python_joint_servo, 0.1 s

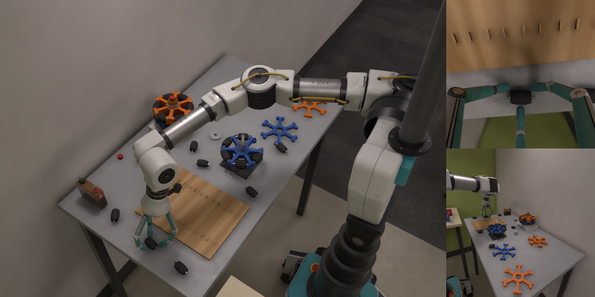R joints 90 -15 -102 53 -84 65 106, 513 343 816, 4 26 -97, -78 61 13, 42, tips 0 -27 199, 23 13 200, -24 14 199. Torso joints 304. Base. Camera 15 735 1931, 35 -55 -76, -84 -54 0
arm.servo_j([1.571, -0.266, -1.772, 0.932, -1.458, 1.127, 1.854])
arm.gripper.move(0.042)
arm.move_thumb(0.000, -0.027, 0.199)
arm.move_index(0.023, 0.013, 0.200)
arm.move_middle(-0.024, 0.014, 0.199)
torso.move(0.304)
base.move(0.000, 0.000, 0.000)

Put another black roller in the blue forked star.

arm.servo_j([1.570, -0.266, -1.774, 0.932, -1.460, 1.125, 1.855])
arm.gripper.move(0.034)
arm.move_thumb(0.000, -0.023, 0.199)
arm.move_index(0.019, 0.010, 0.200)
arm.move_middle(-0.020, 0.012, 0.199)
